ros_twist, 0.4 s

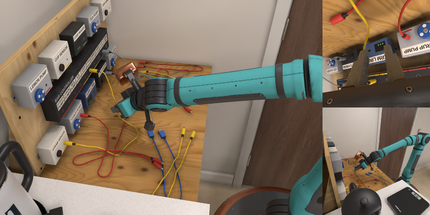R 563 -355 91, 53 -60 -61, 75 66 1, 26. Camera 555 428 738, -13 -75 -65, -98 18 -1

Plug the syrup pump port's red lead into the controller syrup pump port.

twist: {linear: {x: -0.022, y: -0.013, z: 0.012}, angular: {x: 0.01, y: -0.01, z: -0.58}}
gripper: {position: 0.026}
